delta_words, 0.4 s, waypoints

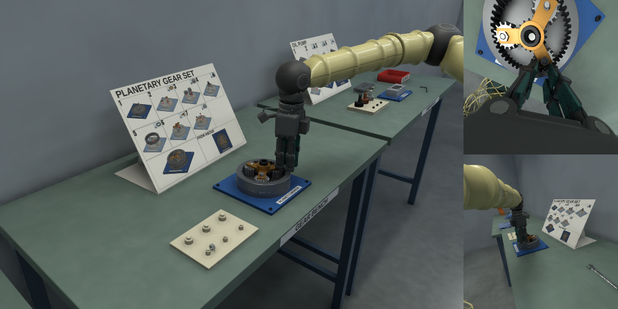R 151 451 870, 0 100 0, 44 0 90, 21. Base. Camera 530, 0 44 90, 100 0 0

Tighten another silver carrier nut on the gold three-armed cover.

R right 1 away 21 ccw 45 B500500500
